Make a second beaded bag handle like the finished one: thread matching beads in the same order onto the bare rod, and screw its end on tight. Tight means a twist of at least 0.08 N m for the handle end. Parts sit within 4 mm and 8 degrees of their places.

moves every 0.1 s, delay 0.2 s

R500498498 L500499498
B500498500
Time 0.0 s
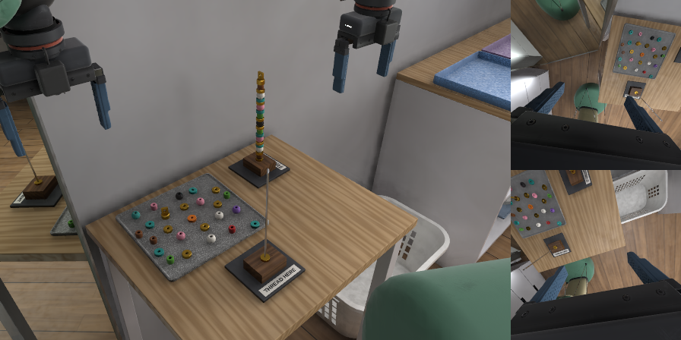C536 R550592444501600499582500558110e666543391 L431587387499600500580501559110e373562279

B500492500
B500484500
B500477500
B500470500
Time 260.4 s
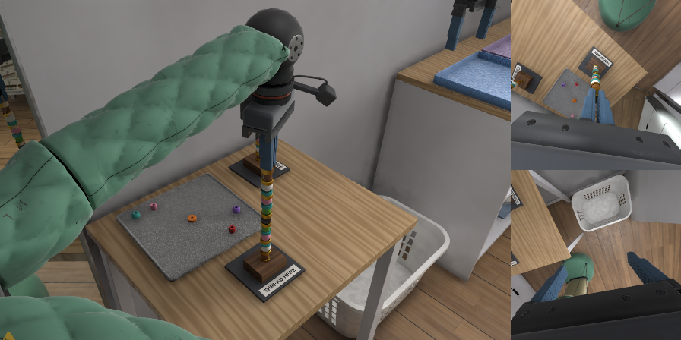C536 R620592496500600499582500558110e736544442 L506613405501600500449501414004e431582307

hold
hold
hold
L500499499500507500500
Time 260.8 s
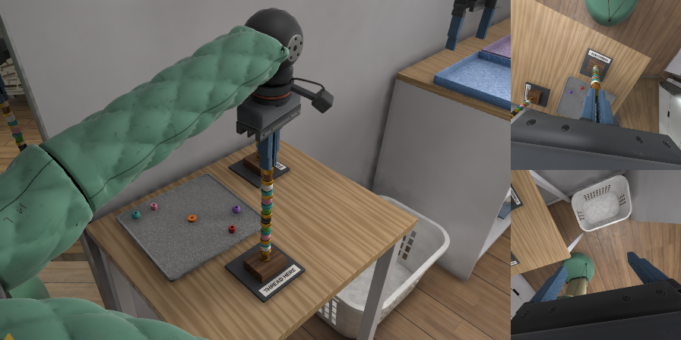C536 R620592496500600499582500558110e736544442 L506613405501600500438501421004e430583307

L500499499500517500500
L500499499500531500500
L500499499500542500500e498513507
L500499498500547500500e498513507
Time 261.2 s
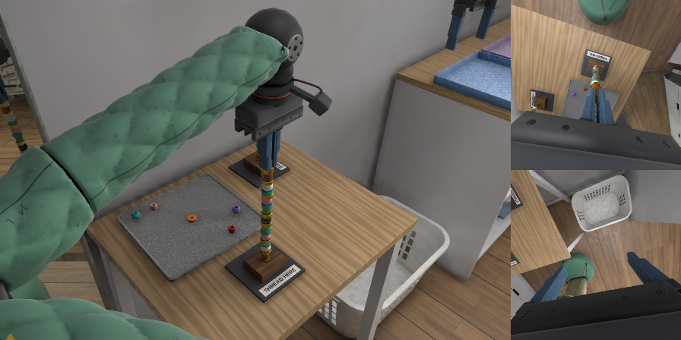C536 R620592496501600499582500558110e736543442 L506613405501600500415500447004e430586309

L500499498500546500500e498514507
L500499499500539500500e498512507
L500499499500527500500e499509506
L500499498500514500500
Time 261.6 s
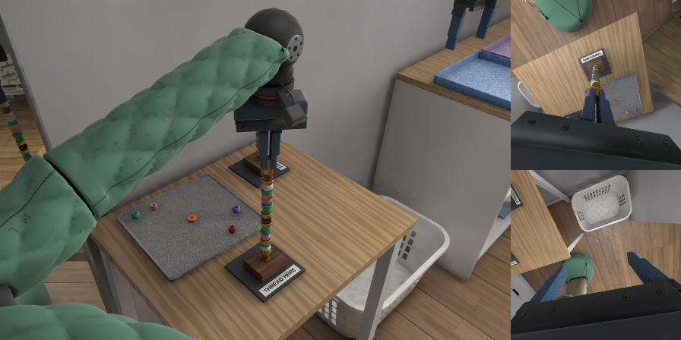C536 R620592496501600499582500558110e736544442 L505613404500600499400500501004e429590311

L500499498500505500500
hold
hold
L500499499500500500520
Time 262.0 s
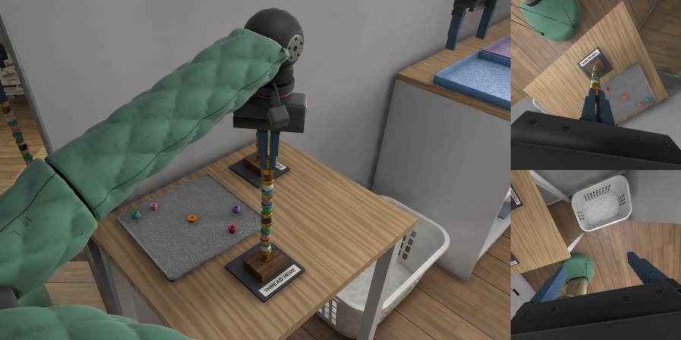C536 R620592496501600499582500558110e736544442 L505613404500600499401500514004e429591311

hold
hold
hold
L500498498500495500500
L500498498500488500500
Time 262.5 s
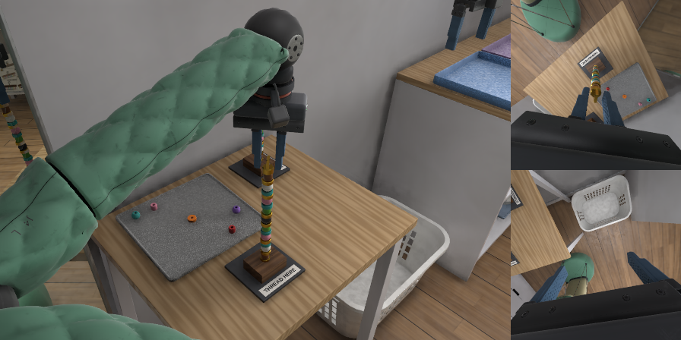C536 R620592496501600499582500558110e736544442 L505613405500600499401500514024e429591311

L500499498501475500500
L500499498501460500500e501491496
L500499498500450500500e502487496
L500498498500446500500e502487496
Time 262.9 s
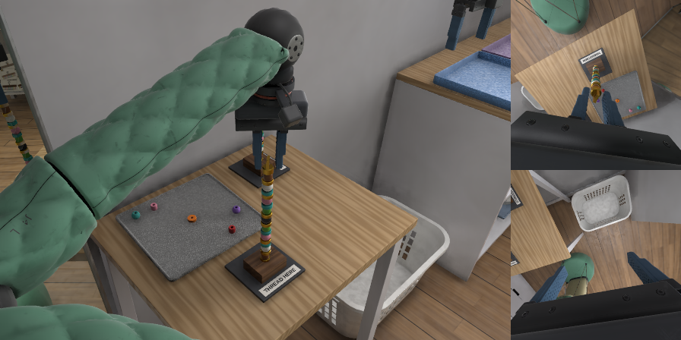C536 R620592496501600499582500558110e736544442 L506613404500600500405500468024e430589310

L499499499500446500500e502488496
L499498499500446500500e503487497
L500498499500446500500e503488497
L500499498500446500500e503488497
